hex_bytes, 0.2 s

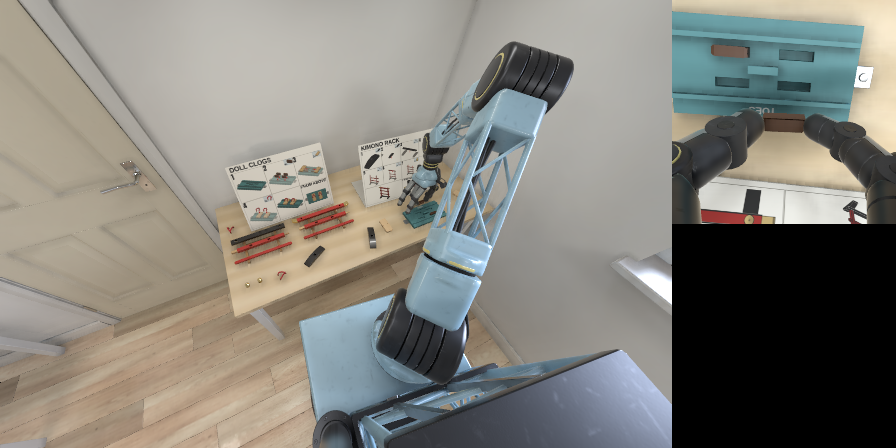R 399 818 731, 6 99 -15, -91 0 -42, 29, tips 0 -27 176, 30 97 175, 0 25 178, -30 98 175. Base. Camera 906, 0 81 59, 100 0 0

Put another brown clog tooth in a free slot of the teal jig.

88F69D8827F67FB822E83800800800800800800800800800800800800800800800
